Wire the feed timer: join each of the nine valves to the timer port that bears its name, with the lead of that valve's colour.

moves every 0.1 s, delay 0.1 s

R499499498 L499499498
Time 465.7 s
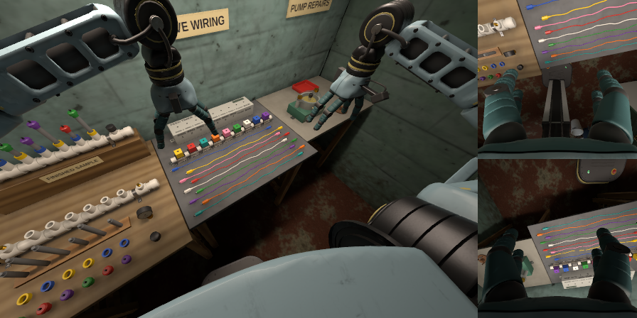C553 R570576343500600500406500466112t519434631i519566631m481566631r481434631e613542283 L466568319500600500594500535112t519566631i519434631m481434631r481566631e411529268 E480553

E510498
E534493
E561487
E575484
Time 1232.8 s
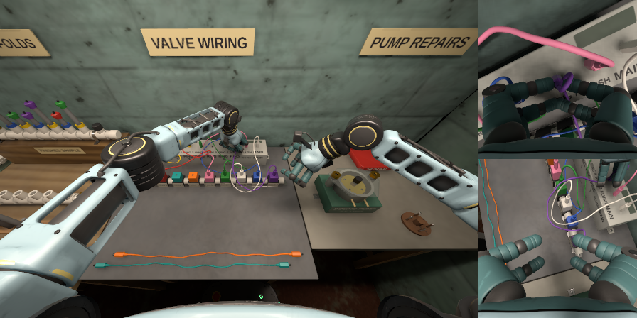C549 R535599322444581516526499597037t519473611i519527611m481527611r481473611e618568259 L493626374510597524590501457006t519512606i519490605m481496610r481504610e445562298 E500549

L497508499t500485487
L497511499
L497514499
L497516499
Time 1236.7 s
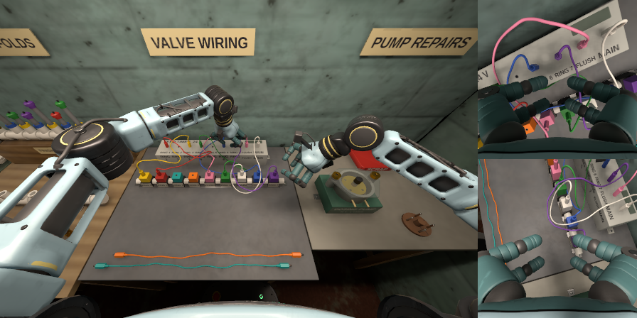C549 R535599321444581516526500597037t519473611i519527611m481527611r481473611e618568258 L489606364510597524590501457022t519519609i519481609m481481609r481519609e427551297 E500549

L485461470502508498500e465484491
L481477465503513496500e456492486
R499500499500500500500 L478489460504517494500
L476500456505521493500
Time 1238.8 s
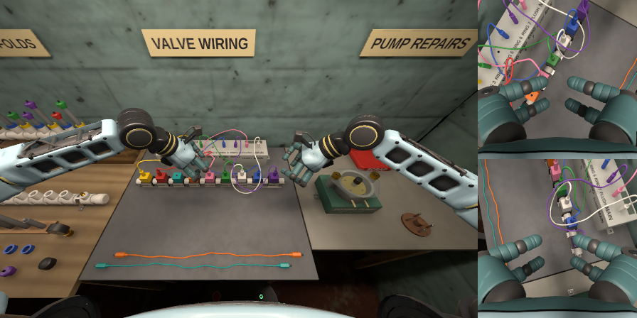C549 R535598322444581516526500597037t519473611i519527611m481527611r481473611e618567258 L470598326544586525550500413022t519519609i519481609m481481609r481519609e383553268 E500549

R499469498e499473502 L500469498e501472501
R500471499e499473501 L500471499e501473501
R500477499e499473500 L500477499e501474501
R500485499e499481500 L500486499e501482501
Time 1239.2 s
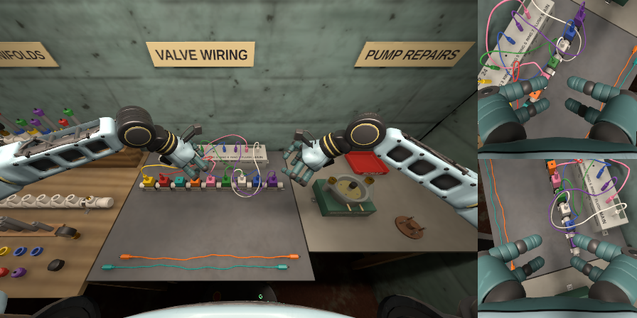C549 R535597322444581515526500597037t519473611i519527611m481527611r481473611e618566259 L470597326544586526550500413022t519519609i519481609m481481609r481519609e383552268 E500549

R500493499
hold
hold
hold
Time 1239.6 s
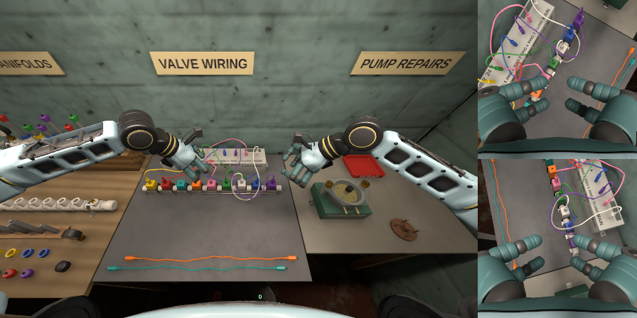C549 R535599322444581515526500597037t519473611i519527611m481527611r481473611e618568258 L470599326544586525550500413022t519519609i519481609m481481609r481519609e383554268 E500549

B500503500
B500511500
B500524500
B500536500
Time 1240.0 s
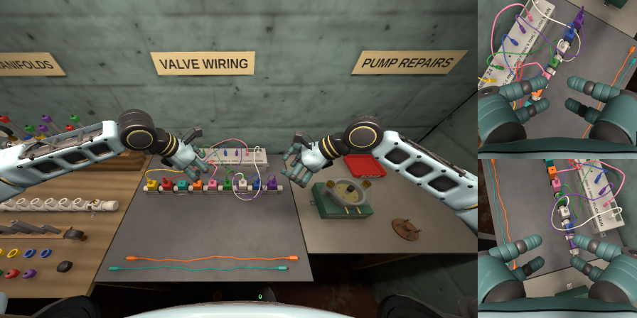C549 R535599322443581515526500597037t519473611i519527611m481527611r481473611e616568258 L469599326543587525550501413022t519519609i519481609m481481609r481519609e381554268 E500549

B501546501
B501553501
B501558500
B500560500
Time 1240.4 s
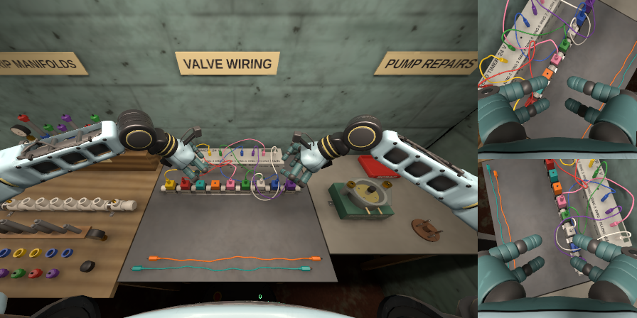C549 R535599322444581515526500597037t519473611i519527611m481527611r481473611e618568258 L470599326544586525550500413022t519519609i519481609m481481609r481519609e383554267 E500549

B500560500
B501556501
B501550501
B500542501
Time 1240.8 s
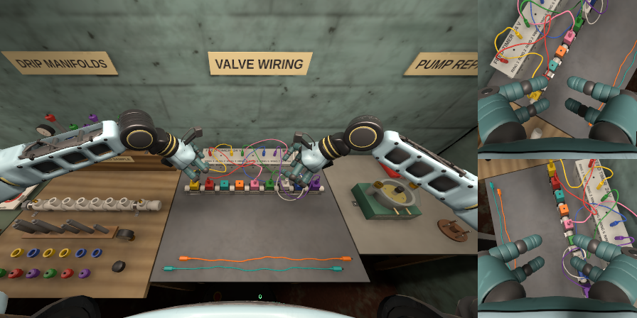C549 R536599322444581516526500597037t519473611i519527611m481527611r481473611e619568258 L470599326544586526550500413022t519519609i519481609m481481609r481519609e384554268 E500549

B500531500
B500519500
hold
hold
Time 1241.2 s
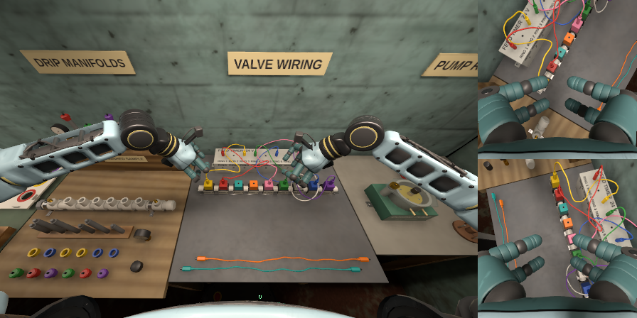C549 R536599321444581516526500597037t519473611i519527611m481527611r481473611e620568258 L471599326544586525550500413022t519519609i519481609m481481609r481519609e385554268 E500549

hold
hold
hold
hold
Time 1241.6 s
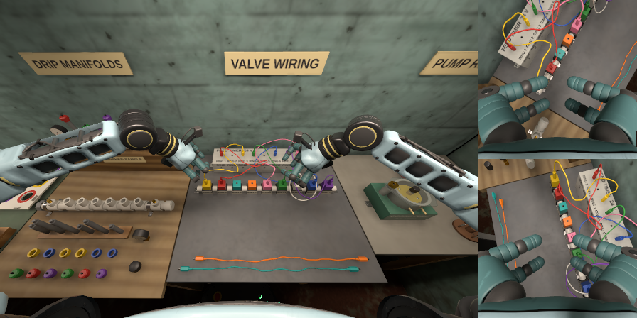C549 R535599322444581515526500597037t519473611i519527611m481527611r481473611e618568258 L470599326544586525550500413022t519519609i519481609m481481609r481519609e383554268 E500549

hold
hold
L501500498t500499500i500501500m500501500r500499500
L500504494500501502500t500498499i500503498m500503498r500497498
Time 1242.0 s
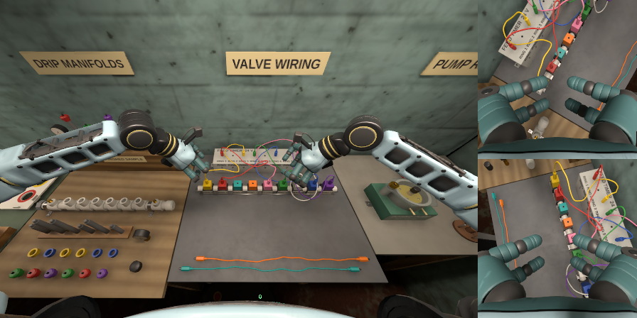C549 R535599322444581515526500597037t519473611i519527611m481527611r481473611e618568258 L470599326544586525550500413022t519519609i519481609m481481609r481519609e383554268 E500549

L498509489499502505500t500494496i500510494m500510494r500490494
L497517480497505509500t500498499i500504498m500504498r500496498
L496524472496507513500t500494497i500509495m500509495r500491495
L496531464495508517500t500501502i500497503m500497503r500503503
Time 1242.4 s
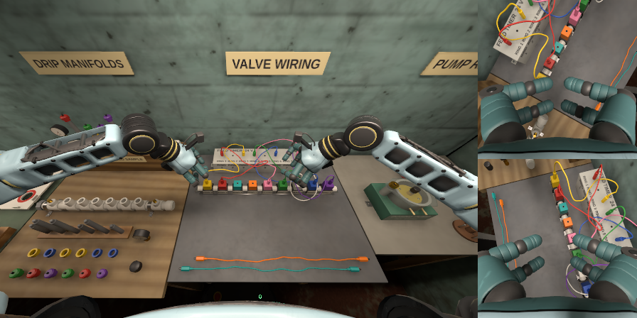C549 R535599322444581515526500597037t519473611i519527611m481527611r481473611e618568258 L469604321538590522546502411011t519515607i519487606m481488606r481512606e383555268 E500549

L496535460495509519500
L495537457495510520500
L495538456495510521500i500497502m500497502r500503502
L494538456494510521500t500500501
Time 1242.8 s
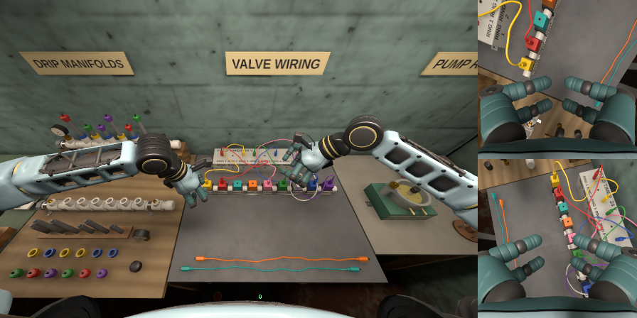C549 R535599322444581515526500597037t519473611i519527611m481527611r481473611e618568258 L467616307519597514536506407015t519516608i519485608m481485608r481515609e386557271 E500549

L494539456494510521500e518509520
L494539456494511521500
L495539456495511521500
L495538457495510521500
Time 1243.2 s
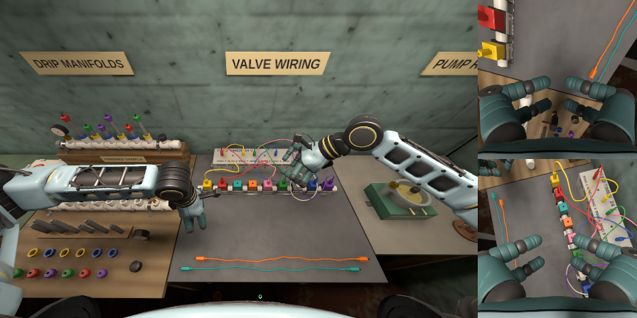C549 R535599322444581515526500597037t519473611i519527611m481527611r481473611e618568258 L465629293497600506523507403016t519516609i519484609m481484609r481516609e392561278 E500549

L495538458494510520500
L495537460494510520500
L495537461494510520500
L496534465495510520500
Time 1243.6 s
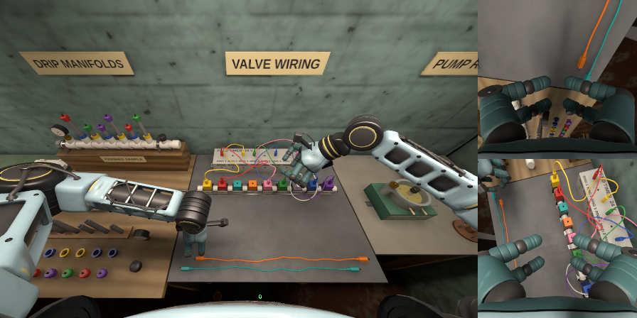C549 R535599322444581515526500597037t519473611i519527611m481527611r481473611e618568258 L463641280475597502510504401016t519516609i519484609m481484609r481516609e403569285 E500549

L497531469496509518500e540523514
L498524476496507514500
L498518482497505510500
L499510489498503506500
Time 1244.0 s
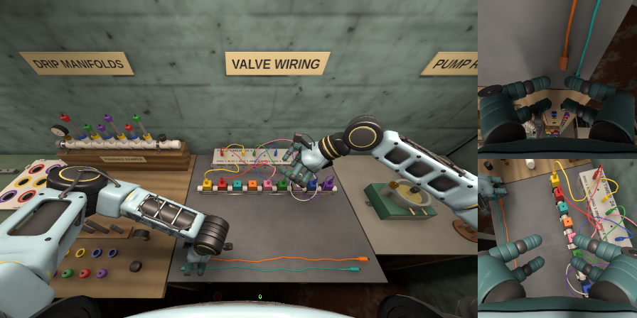C549 R535599322444581515526500597037t519473611i519527611m481527611r481473611e618568258 L462650272459591500501501400016t519516609i519484609m481484609r481516609e414576288 E500549

L499505494
L499501497500501501500
hold
L499500499
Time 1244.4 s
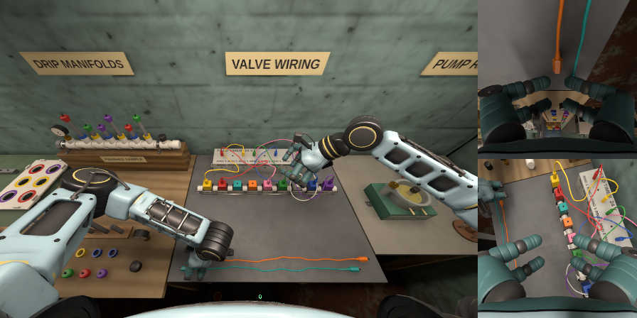C549 R535599322444581515526500597037t519473611i519527611m481527611r481473611e618568258 L462651271456590500500500400016t519516609i519484609m481484609r481516609e416577288 E500549

hold
L501503499
L503507499
L506513499
L507519499
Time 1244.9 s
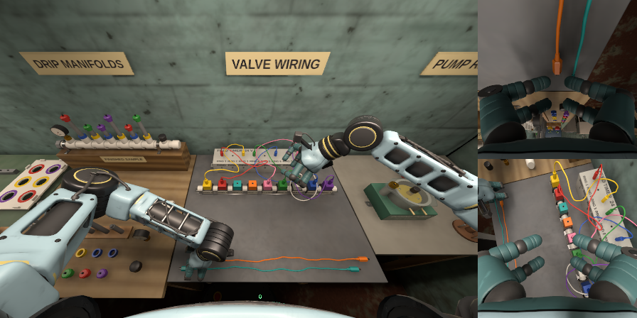C549 R535599322444581515526500597037t519473611i519527611m481527611r481473611e618568258 L462653271456590500499500400016t519516609i519484609m481484609r481516609e417578288 E500549

L506522499
L504521499
L502516499
L500511499
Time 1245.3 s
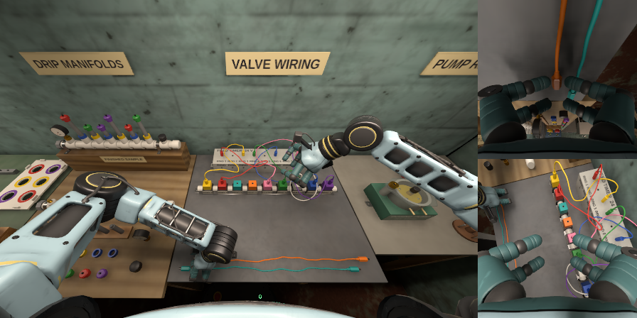C549 R535599322444581515526500597037t519473611i519527611m481527611r481473611e618568258 L464659271456590500500500400016t519516609i519484609m481484609r481516609e420582288 E500549

L499507498
L499506499t500501501
hold
Li500500502
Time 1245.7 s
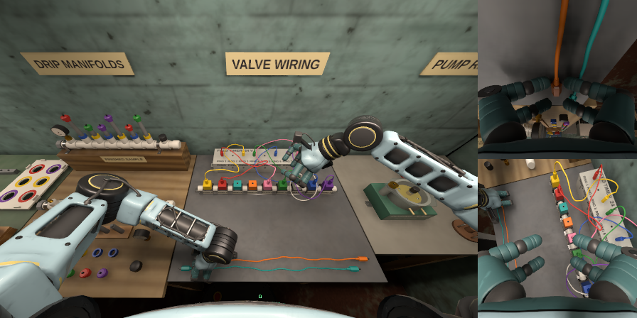C549 R535599322444581516526500597037t519473611i519527611m481527611r481473611e618568259 L464661271457590500499500400015t519515607i519484607m481484609r481516609e420582288 E500549

Lt500502503i500500503
L500505499i500499503
Lt500497502i500503502m500505500r500495500
hold
Lt500497502i500503502r500495500
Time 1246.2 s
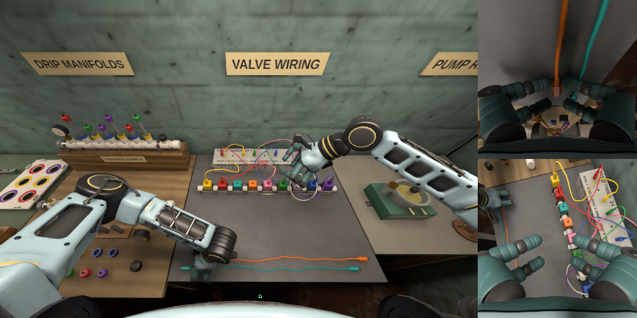C549 R535599322444581516526500597037t519473611i519527611m481527611r481473611e618568259 L465661271457590500499500400012t518514607i519485607m481486609r481514609e420582288 E500549

Lt500497502i500503502m500505500r500495500
Lt500497502i500503502m500505500r500495500
Lt500497502i500503502m500505500r500495500
Lt500497502i500503502m500505500r500495500
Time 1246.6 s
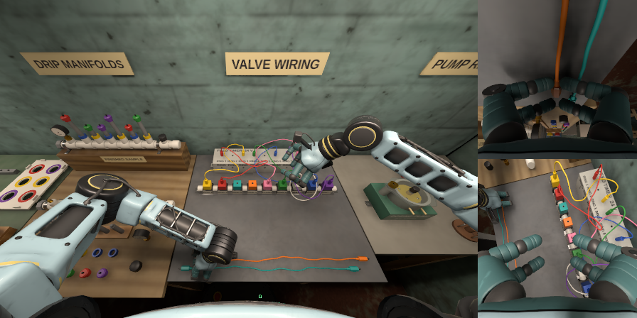C549 R535599322444581516526500597037t519473611i519527611m481527611r481473611e618568259 L465661271457590500499500400003t518509607i519490607m481492609r481508609e420582288 E500549

Lt500498500i500503499m500505496r500495496
Lt500492494i500514490m500515486r500485486
Lt501486487i500521479m500522475r500478474
Lt501486487i500521479m500522475r500478475
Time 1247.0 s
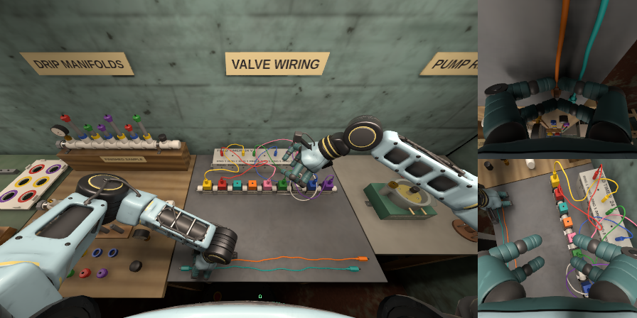C549 R535599322444581515526500597037t519473611i519527611m481527611r481473611e618568259 L465661271457590500499500400000t518507606i519492605m481495607r481505608e420582288 E500549

Lt500488490i500519482m500520478r500480478
Lt500487490
Li500520481m500520477r500479477
Lt500487489
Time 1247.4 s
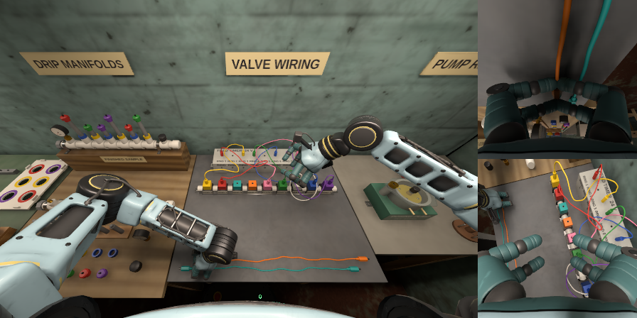C549 R535599322444581515526500597037t519473611i519527611m481527611r481473611e618568258 L465661271457590500500500400000t518506605i519492605m481496607r481504607e420582288 E500549

hold
Lt500486488i500521479m500521475r500479475
R499500499500500501500t500499501i500501501m500501501r500499501 L498503499500501499500
R498502498501500502500 L498502499500501497500
R498504496501500505500 L499500499500501492500
R497506493502500509500 L499498500499501488500
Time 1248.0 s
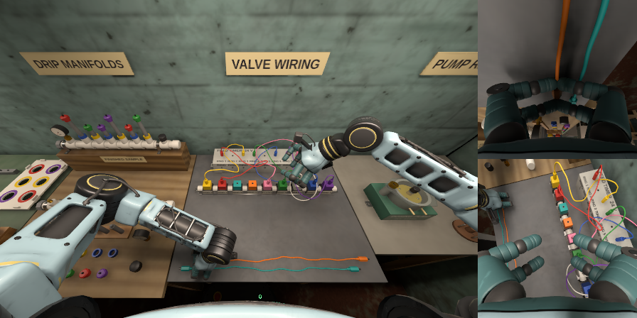C549 R535600321442580516526500597039t519472612i519528612m481527612r481472612e618568257 L465661271460592501499500400000t518506606i519493606m481496607r481504607e418582287 E500549

R497509491503499512500 L500497500499502483500
R496512489504499515500 L501495501499502479500t500487488i500520479m500521477r500479477e462484489
R496514488504499517500 L502495501499502476500t500488491i500517484m500518482r500482482e459482485
R496515487505499518500 L503495502499502475500t500490492i500516486m500517484r500483484
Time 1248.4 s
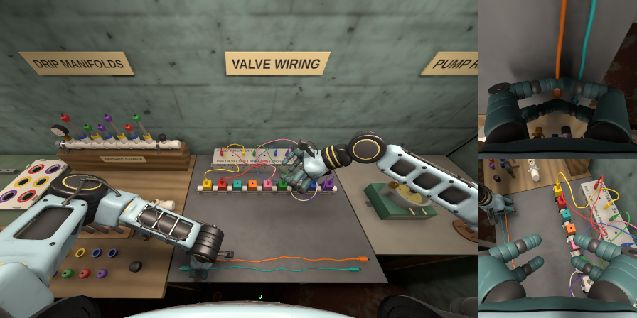C549 R534603318430569518525500597039t519472612i519528612m481527612r481472612e622567250 L466660271480598500497500400000t518507606i519493606m481495607r481504607e407577284 E500549

R496515488505499519500 L505494503499503475500t500489491i500517485m500518483r500482483
R496516488505499519500 L507493506499503475500t500487488i500519481m500520479r500480479
R496516488505499519500 L510491508499503475500t500489491i500517485m500517483r500482483
R497517488504500518500 L512489510499503475500t500489490i500517483m500518482r500482482
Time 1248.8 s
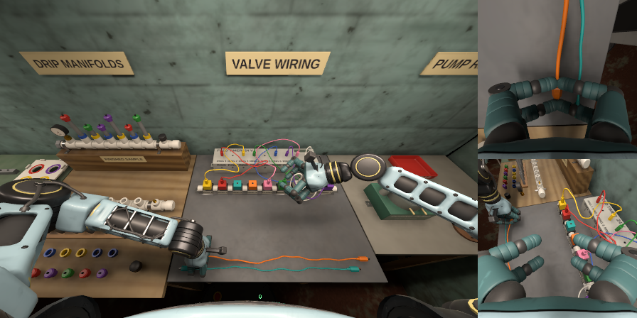C549 R532608315417552520523501597039t519472612i519528612m481527612r481472612e624566244 L468658273508600499493499400000t518507607i519493607m481495607r481504607e395572277 E500549

R497516489504500518500 L515485513498503475500t500487488i500519480m500520479r500480479
R497516488505499518500 L519481518498502475500t500486487i500521478m500521476r500478476
R496516488505499519500 L524477523497502476500t500485485i500521476m500522474r500478474
R496517488505499519500 L528473526497502475500
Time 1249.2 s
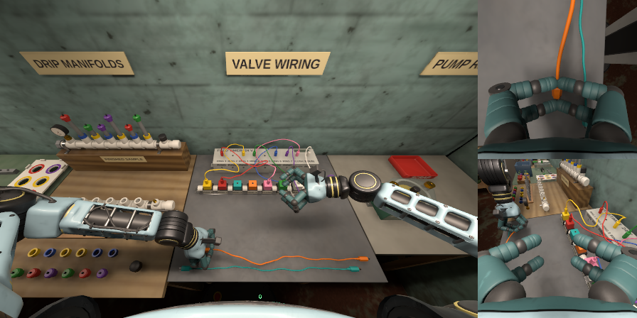C549 R531612311408533521522501598039t519472612i519528612m481527612r481472612e623570240 L475653278534594496490499400000t518507607i519493607m481495607r481504607e388568271 E500549

R496516489505500519500e488537483 L531470528497502475500e499488503
R495516489505500518500e483543480 L533469530497502475500
R494514489504500517500e480544480 L533469531498502475500
R491513490504500515500e479540483 L533469531498502475500
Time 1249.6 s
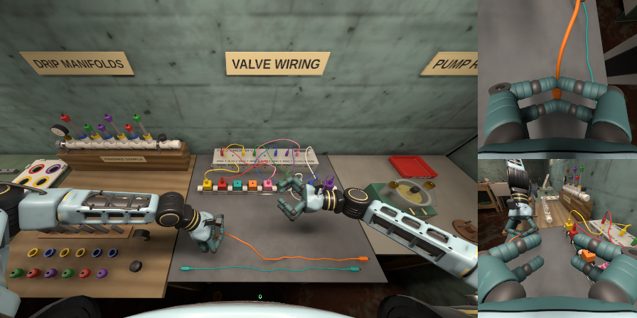C549 R529617308403512521522500598039t519472612i519528612m481527612r481472612e619583234 L486643287558581491487498401000t518507607i519493607m481496607r481504607e388565272 E500549

R487510492503500512500e479535487 L533469531498502475500
R482507494502500508500e479531491 L533469530497502475500
R479504495501499505500e481526494 L532469529497502475500
R479502497e484520497 L531471527497502476500
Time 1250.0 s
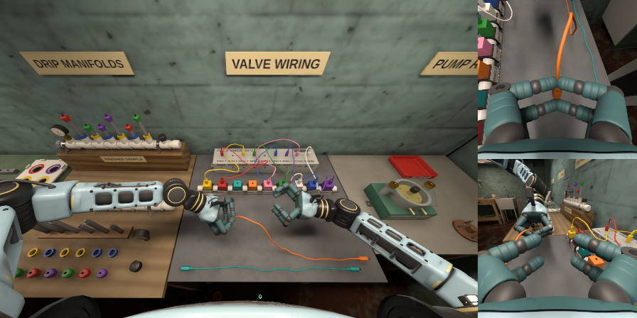C549 R524620306402501521521500598039t519472612i519528612m481527612r481472612e612593231 L497633297577563487484499401000t518507607i519493607m481496607r481504607e391569274 E500549

R482500498e488514499 L527474524498501479500
R486500499e492509501 L522480518498501483500
R490500499 L515486511499501488500
hold
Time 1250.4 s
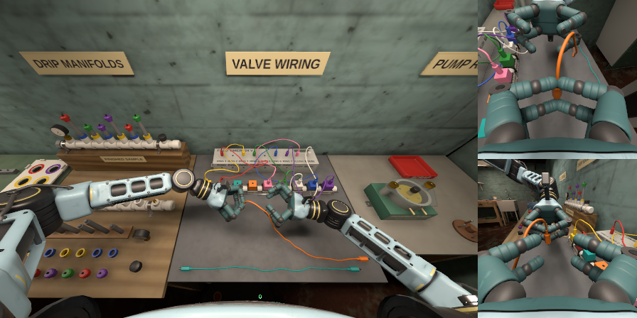C549 R519620306402500521521500598039t519472612i519528612m481527612r481472612e609597230 L505626304587546484482500402000t518507607i519493607m481496607r481504607e395576275 E500549

L503496502500500497500t500487488i500519480m500520479r500480479
Lt500489491i500516484m500517483r500483483
Li500516485m500517484r500483484
L500500499
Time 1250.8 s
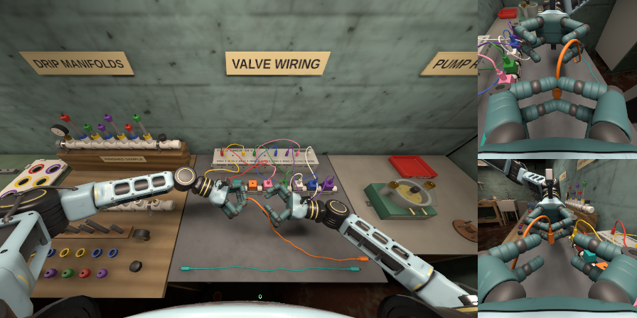C549 R519620306402500521521500598039t519472612i519528612m481527612r481472612e609597231 L506625305588544484482500402000t518507607i519493607m481495607r481504607e395577275 E500549

hold
hold
R500499499
R501499499 L500500499
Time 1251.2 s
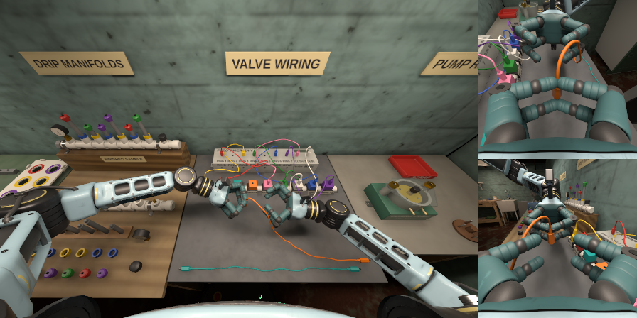C549 R519620306402500521521500598039t519472612i519528612m481527612r481472612e609597231 L506625305588544484482500402000t518507607i519493607m481495608r481504608e395577275 E500549

hold
hold
hold
R494503500501500501500t500503497i500497497m500497497r500503497
R487508500501500503500t500502499i500497499m500497499r500504499
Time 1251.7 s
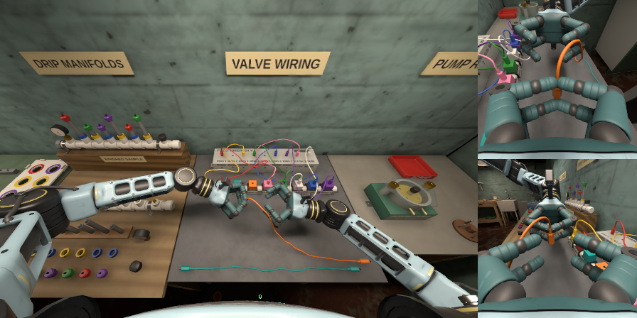C549 R519620306402500521521500598039t519472612i519528612m481527612r481472612e609597231 L506625305588544484482500402000t518507607i519493607m481495608r481504608e395577275 E500549

R476515500502500505500t500510495i500485493m500485493r500515493
R469520499502500506500t500504499i500497499m500497499r500503499
R465521499502500506500t500504499i500497499m500497499r500503499
R465520499502500505500t500505498i500493497m500493497r500507497
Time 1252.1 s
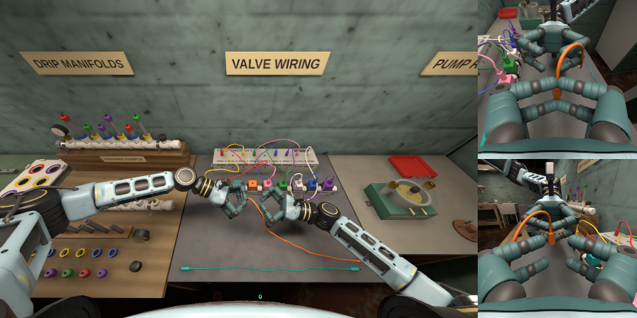C549 R512625306402494520521499598024t519479608i519519608m481519608r481481608e600605231 L506625305588544484482500402000t518507607i519493607m481495608r481504608e395577275 E500549

R469515499t500511493i500483489m500483489r500517489
R475511499501501502500t500503499i500496498m500496498r500504498
R482507499t500497502i500505503m500506503r500495503
R489504499t500495503m500510506
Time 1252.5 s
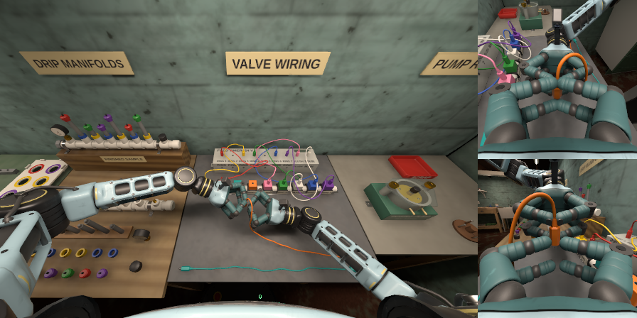C549 R502630306403490521521499598009t519485606i519510604m481510604r481490604e593610232 L506625305588544484482500402000t518507607i519493607m481495608r481504608e396577275 E500549

R494501499r500493504
R497500499
hold
hold
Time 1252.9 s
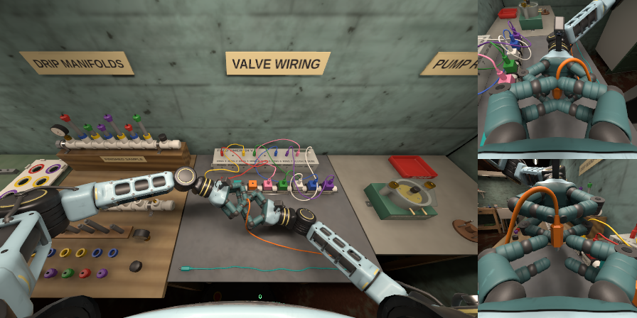C549 R500630306403489521521499598021t519481609i519518609m481519609r481481609e591611233 L506625305588544484482500402000t518507607i519493607m481495608r481504608e396577275 E500549

hold
Rt500502500i500498500m500498500r500502500
Rt500505500i500495500m500495500r500505500
hold
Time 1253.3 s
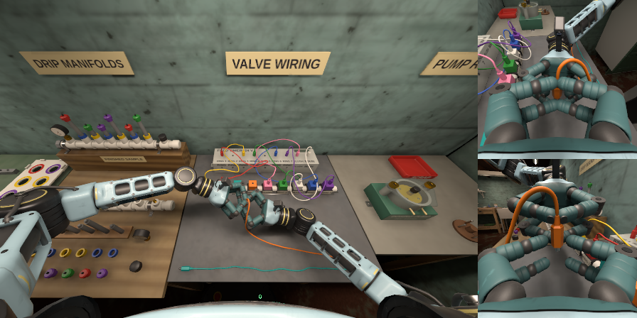C549 R500630306403490521521499598018t519483609i519517609m481517609r481483609e591611233 L506625305588544484482500402000t518507607i519493607m481495608r481504608e396577275 E500549

Rt500505500i500495500m500495500r500505500
Rt500505500i500495500m500495500r500505500
R500500499t500500499i500501500m500495500r500505500
Rt500499499m500495500r500505500
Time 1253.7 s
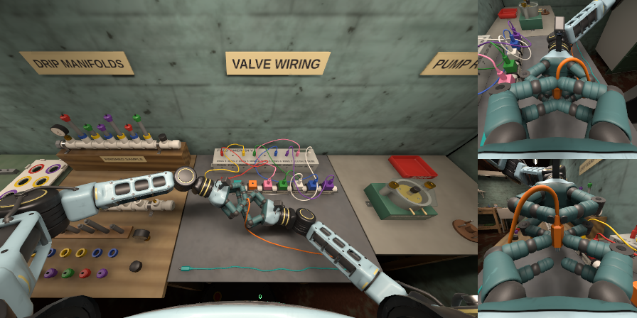C549 R500630306403490521521499598011t519487610i519514610m481511609r481488609e592611233 L506625305588544484482500402000t518507607i519493607m481495608r481504608e396577275 E500549

Rt500499499i500501499m500495500r500505500
Rm500495501r500505501
Rm500495500r500505500
Rm500495500r500505500
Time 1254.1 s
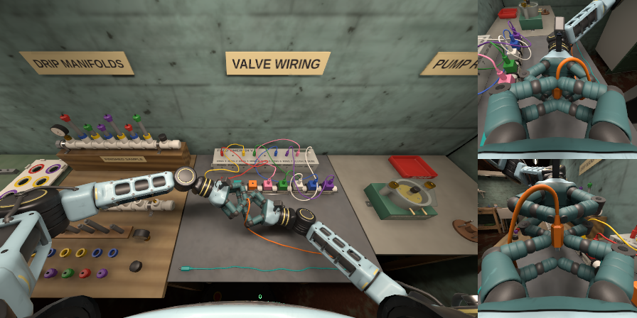C549 R500630306403490521521499598014t519485609i519515609m481507610r481493610e591611233 L506625305588544484482500402000t518507607i519493607m481495608r481504608e396577275 E500549

Rm500494499r500506499
Rm500494499r500506499
Rt500505497i500493496m500492493r500508493
Rt500512491i500482486m500482481r500518481
Rt500517484i500476475m500476468r500524468
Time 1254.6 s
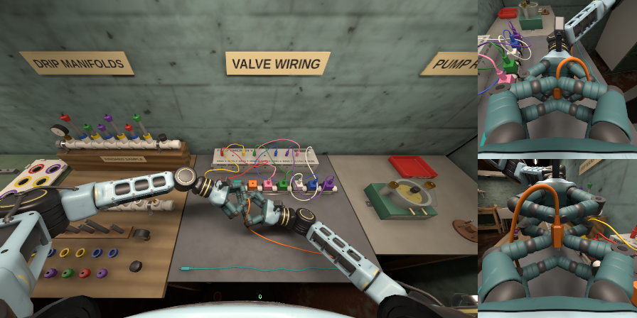C549 R500630306403490521521499598008t519488607i519512607m481505610r481495610e591611233 L506625305588544484482500402000t518507607i519493607m481495608r481504608e396577275 E500549

Rt500515486i500478478m500476470r500524470
Rt500512490i500481483m500478474r500523474 Li500517484m500518482r500482482
Rt500513490i500481482r500523473 Li500516485m500518483r500482483
Rm500477473
Rt500513489i500481481m500477472r500523472
R500500499500500499500 Lt500488490i500518483m500519481r500481481
R501500499500500497500t500514488i500480479m500476471r500524471 Lt500489491i500517485m500518483r500482483
R501499499499500496500e509494505 Li500516485
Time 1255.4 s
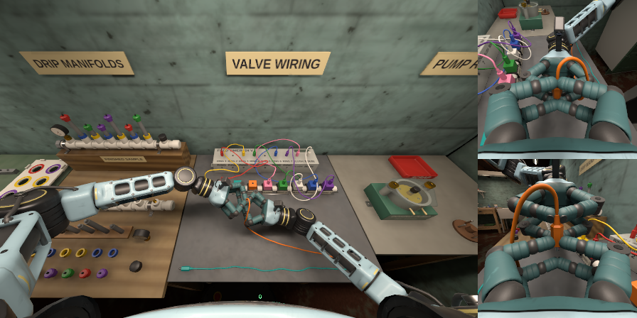C549 R500630306403490521521499598003t519490606i519510606m481504609r481495609e592611233 L506625305588544484482500402000t518507607i519493607m481495608r481504608e396577275 E500549

R502499499499500495500
R502499499499500494500
R502500499499500494500 Lt500490492i500514487m500516485r500484485
R502500498499500495500 Lt500493495i500511491m500512490r500487490
